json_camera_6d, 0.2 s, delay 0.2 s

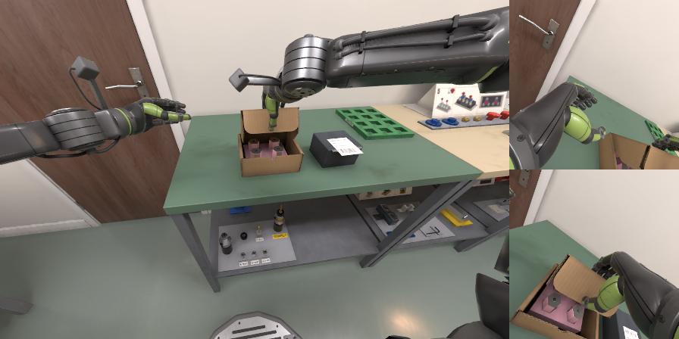R 41 -147 477, -4 49 87, -13 -87 48, 49, tips 15 13 125, 21 77 126, 4 77 125, -12 77 122, -27 79 109. L -198 -159 470, 84 -8 54, 48 58 -66, 51, tips 15 -14 124, 21 -80 125, 4 -80 125, -12 -80 121, -27 -82 109. Base. Head -8 41. Camera 1232, 0 -75 -66
{"right": {"position": [0.041, -0.147, 0.477], "rotation": [-0.991, 0.093, -0.097, -0.128, -0.866, 0.484], "gripper": 0.049, "thumb": [0.015, 0.013, 0.125], "index": [0.021, 0.077, 0.126], "middle": [0.004, 0.077, 0.125], "ring": [-0.012, 0.077, 0.122], "little": [-0.027, 0.079, 0.109]}, "left": {"position": [-0.198, -0.159, 0.470], "rotation": [0.259, -0.810, -0.526, 0.478, 0.581, -0.659], "gripper": 0.051, "thumb": [0.015, -0.014, 0.124], "index": [0.021, -0.080, 0.125], "middle": [0.004, -0.080, 0.125], "ring": [-0.012, -0.080, 0.121], "little": [-0.027, -0.082, 0.109]}, "base": [0.000, 0.000, 0.000], "head": [-0.136, 0.720]}

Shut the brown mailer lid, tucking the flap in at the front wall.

{"right": {"position": [0.045, -0.101, 0.485], "rotation": [-0.991, 0.092, -0.096, -0.112, -0.967, 0.230], "gripper": 0.027, "thumb": [0.016, 0.024, 0.124], "index": [0.021, 0.071, 0.126], "middle": [0.004, 0.075, 0.125], "ring": [-0.013, 0.073, 0.122], "little": [-0.027, 0.072, 0.109]}, "left": {"position": [-0.198, -0.159, 0.470], "rotation": [0.260, -0.810, -0.526, 0.478, 0.581, -0.659], "gripper": 0.051, "thumb": [0.015, -0.014, 0.124], "index": [0.021, -0.080, 0.125], "middle": [0.004, -0.080, 0.125], "ring": [-0.012, -0.080, 0.121], "little": [-0.028, -0.082, 0.109]}, "base": [0.000, 0.000, 0.000], "head": [-0.136, 0.720]}
